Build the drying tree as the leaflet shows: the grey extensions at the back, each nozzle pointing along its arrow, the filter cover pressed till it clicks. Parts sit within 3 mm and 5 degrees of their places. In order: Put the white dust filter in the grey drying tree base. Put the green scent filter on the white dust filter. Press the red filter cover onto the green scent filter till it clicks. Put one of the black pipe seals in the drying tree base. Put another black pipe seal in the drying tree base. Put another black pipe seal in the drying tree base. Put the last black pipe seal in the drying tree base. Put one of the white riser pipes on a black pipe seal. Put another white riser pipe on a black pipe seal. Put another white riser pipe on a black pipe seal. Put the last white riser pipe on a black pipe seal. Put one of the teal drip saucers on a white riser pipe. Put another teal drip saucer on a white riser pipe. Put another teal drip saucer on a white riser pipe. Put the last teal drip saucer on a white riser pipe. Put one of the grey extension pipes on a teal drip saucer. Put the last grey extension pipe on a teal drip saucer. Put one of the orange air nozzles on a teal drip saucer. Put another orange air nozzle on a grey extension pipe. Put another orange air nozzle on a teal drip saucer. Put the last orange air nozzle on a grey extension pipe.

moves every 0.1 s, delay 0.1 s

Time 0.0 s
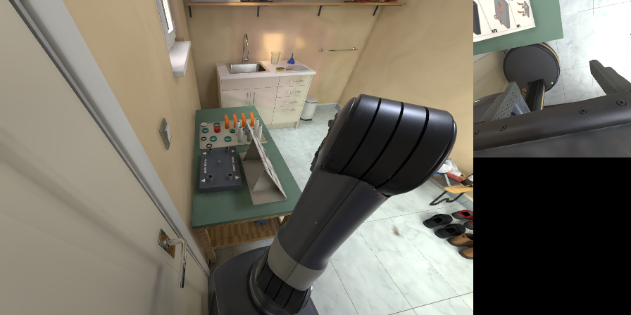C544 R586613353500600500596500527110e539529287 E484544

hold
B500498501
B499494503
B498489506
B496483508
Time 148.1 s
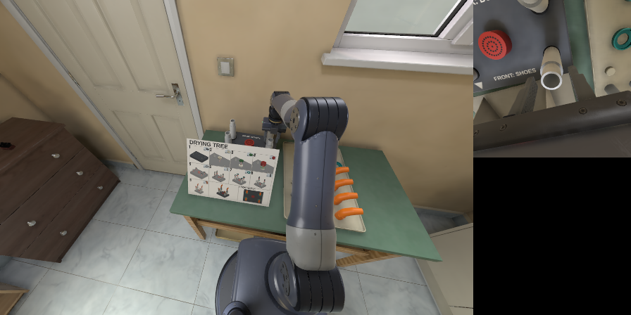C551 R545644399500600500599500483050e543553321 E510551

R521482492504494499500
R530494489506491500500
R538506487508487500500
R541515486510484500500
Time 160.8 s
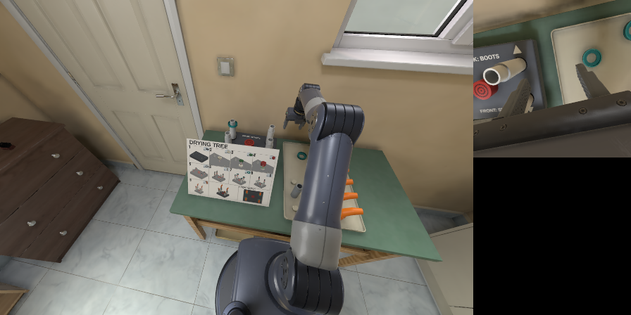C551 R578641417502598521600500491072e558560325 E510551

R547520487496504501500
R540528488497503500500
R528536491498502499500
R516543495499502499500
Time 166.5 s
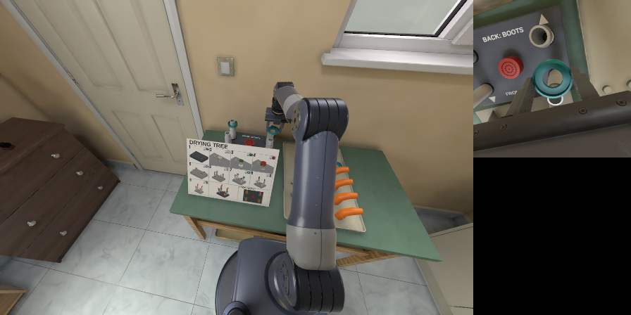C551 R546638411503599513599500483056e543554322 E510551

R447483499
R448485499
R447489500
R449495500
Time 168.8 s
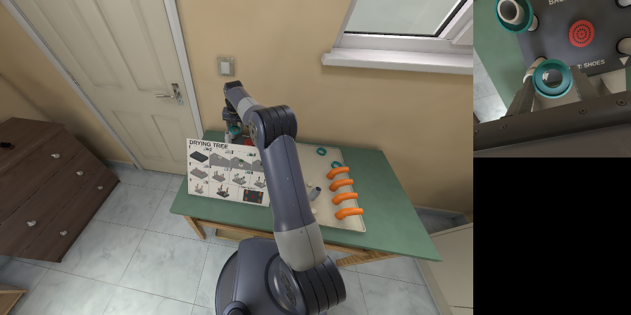C551 R497639413502599513599500483056e520562325 E510551

R482505500
R488505500
R495503499
R499504499
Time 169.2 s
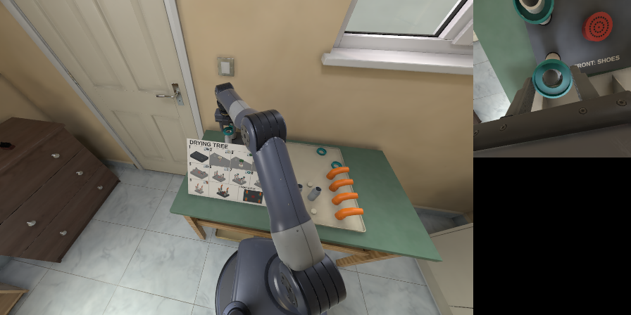C551 R489641413502599513599500483056e516566327 E510551

R501506499
R501510499
R501513499
R501514499
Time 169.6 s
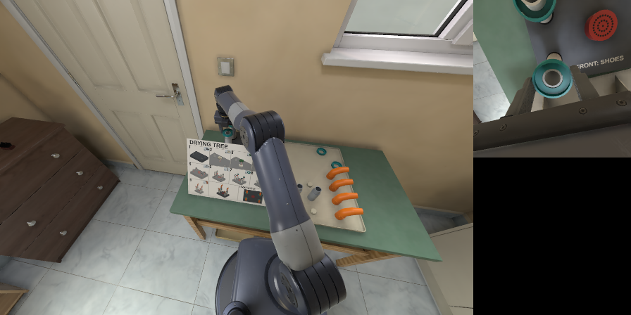C551 R489645413502599513599500483056e516567327 E510551

R501512499
R501509499
hold
hold
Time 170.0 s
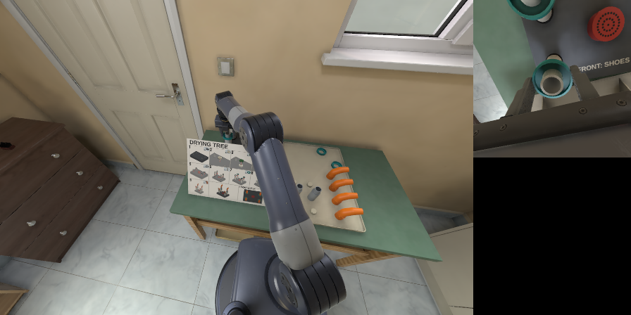C551 R489650413502599513599500483056e515569328 E510551

R500500499
hold
R500500499500500500515
hold
hold
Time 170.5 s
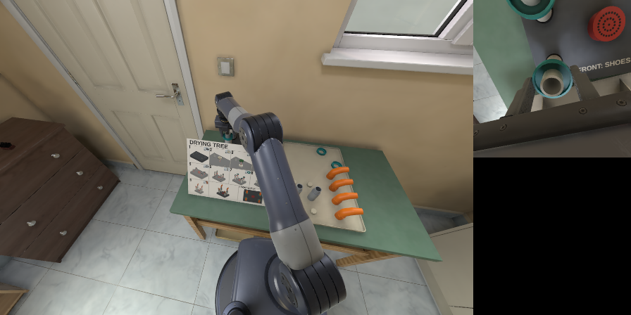C551 R489651413503599513599500483061e515569328 E510551

hold
hold
hold
R501487499
R503475499
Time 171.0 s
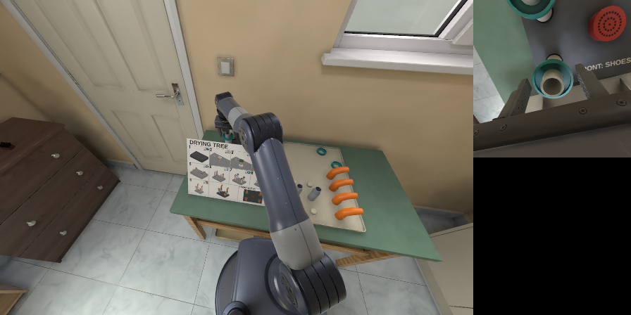C551 R489651413502599513599500483071e515569328 E510551

R512466499501500500500
R523463499502501500505
R538470500502501500500
R549481501502501500500
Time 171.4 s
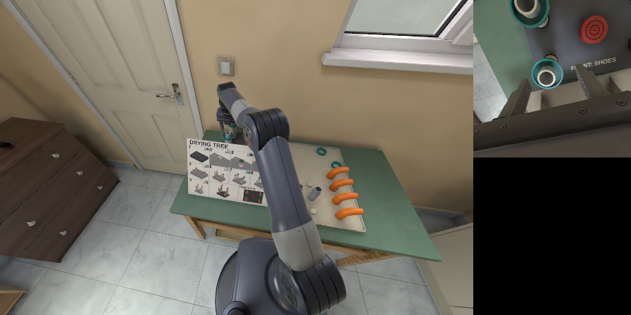C551 R494638413503599515598500483071e518563325 E510551

R555491502503501499497
R555497501503501499500
R556502501503501499500
R556505501504501499500
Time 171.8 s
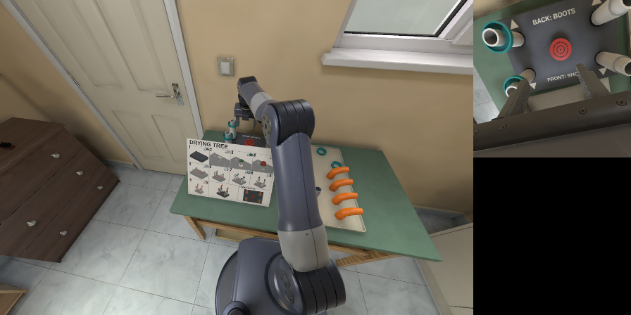C551 R516633414503598519598500481073e529555322 E510551

R556507501504501499500
R556506501504501499500
R555507501504501499500
R556507501505501499500
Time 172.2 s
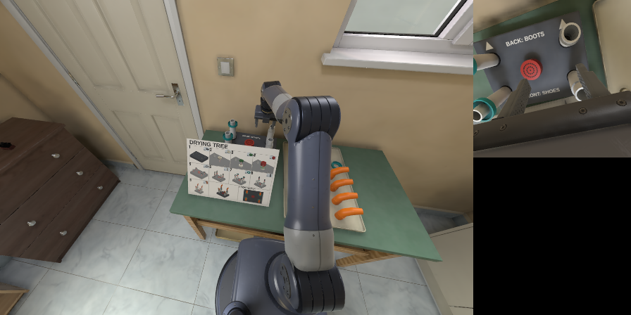C551 R540636415505597524598500480073e540552320 E510551

R556507502505501499500
R556507502504501499500
R556507501504501499500
R554507501505501499500
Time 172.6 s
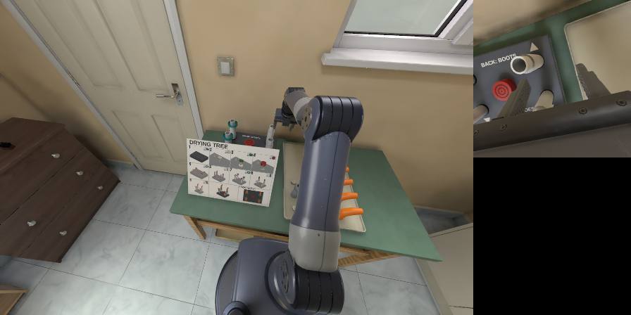C551 R565640416506595530598500479073e551552320 E510551

R555507501505502499500
R555507502504502499500
R556506502504501498500
R554507502504501498500
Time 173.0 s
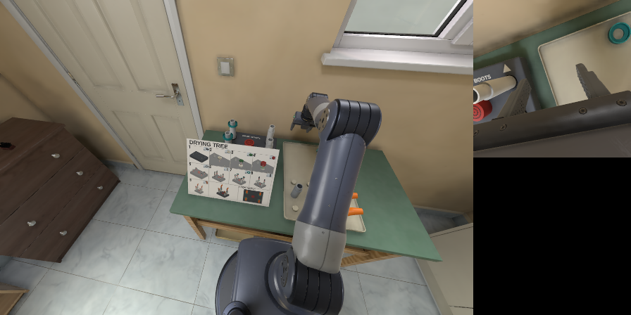C551 R589643417508593536597501477073e562556321 E510551

R555508501504501499500
R554509501504501499500
R553512501504501499500
R552517502503501499500
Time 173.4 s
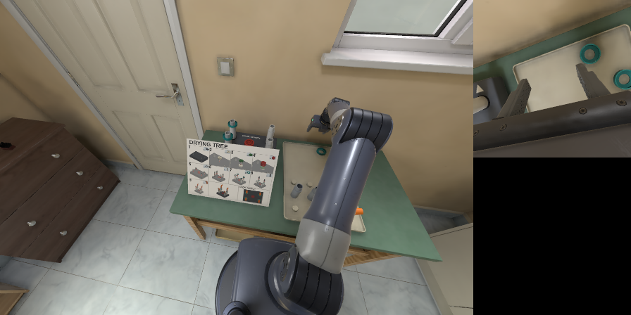C551 R613647418510591541597500476073e573563322 E510551

R548525502503501499500
R540532501503501499500
R525541500
R512548500
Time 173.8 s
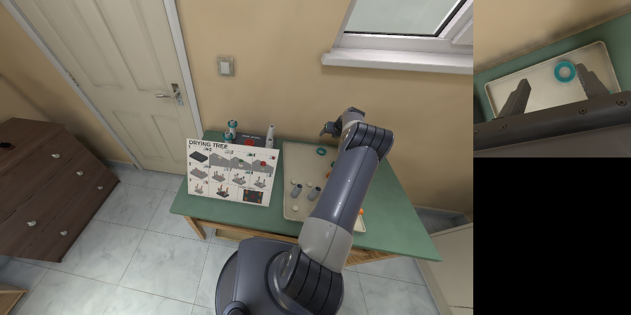C551 R634658419511589545597501474073e585576325 E510551

R503549500
R501544499
R499533499
R499522499
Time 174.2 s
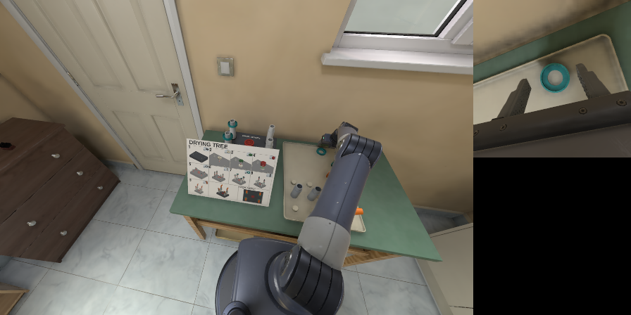C551 R637679419512589545597500474073e589589328 E510551

R499509499
R500502499
hold
hold
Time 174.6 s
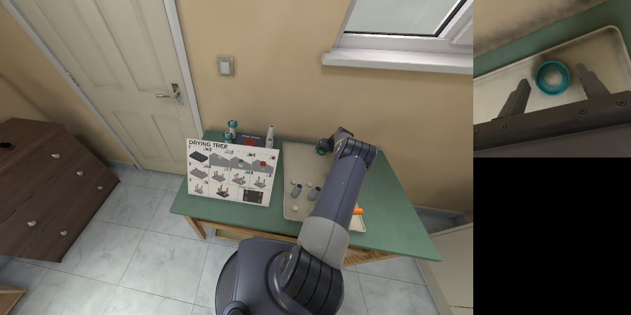C551 R637685419512588545597500474073e589593329 E510551

hold
hold
R498499500
hold
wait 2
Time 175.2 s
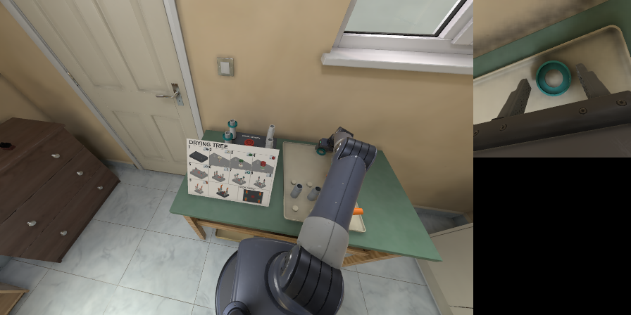C551 R637685419512588545597500474073e589593329 E510551

R499501499498500501500
R499503499493500502500
R499505499491500502500
R499505499
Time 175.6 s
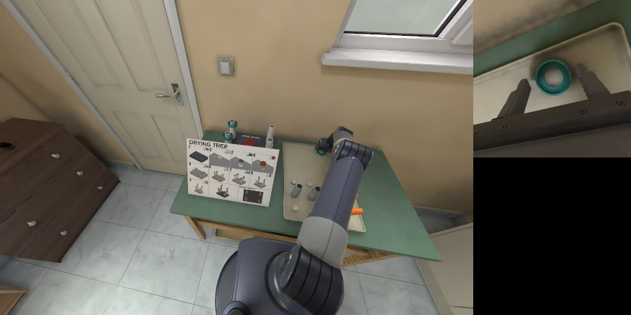C551 R637686419510591539597500474073e589596330 E510551

R499505499
R500504500
R500504500
hold
